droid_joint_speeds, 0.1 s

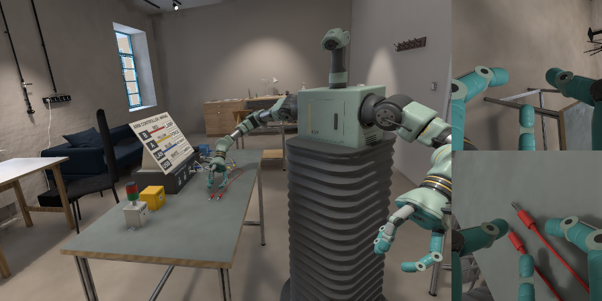R joints -45 71 21 108 -74 37 -70, 385 -428 48, 60 50 -63, -48 -40 -78, 44, tips 0 -30 147, 26 15 147, -26 15 146. L joints -11 62 22 128 79 -75 -142, 465 421 188, 78 -14 -62, 61 -11 79, 46, tips 0 31 147, 26 -15 146, -27 -15 146. Torso joints 421. Base. Camera 949 618 546, -51 -82 -27, -83 55 -9

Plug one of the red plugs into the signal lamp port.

[0.41, 0.12, -0.59, -0.03, -0.02, -0.28, 0.16, 0.79, 0.000, 0.037, -0.025, -0.055, -0.033, -0.039, 0.054, -0.033, -0.035, 0.00, 0.00, 0.00, 0.00, 0.00, 0.00, 0.00, 0.68, 0.000, 0.000, 0.000, 0.000, 0.000, 0.000, 0.000, 0.000, 0.000, 0.000, 0.000, 0.000, 0.00]
